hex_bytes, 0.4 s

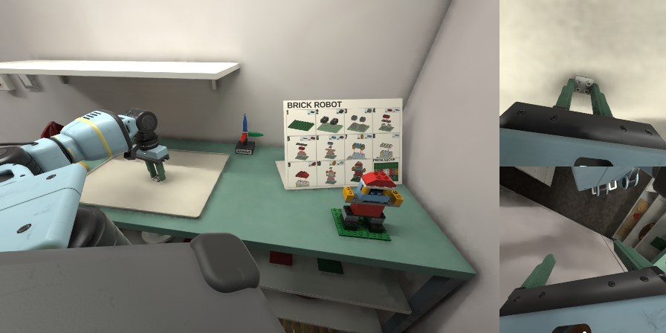R 271 101 -292, 0 100 0, -49 0 87, 110. L -337 409 565, -1 100 -1, -92 -1 40, 31. Base. Head 60 33. Camera 427, 0 55 84, 100 0 0

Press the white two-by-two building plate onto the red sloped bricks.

8008008008008008000008037F470A800800800CE5800800800800800
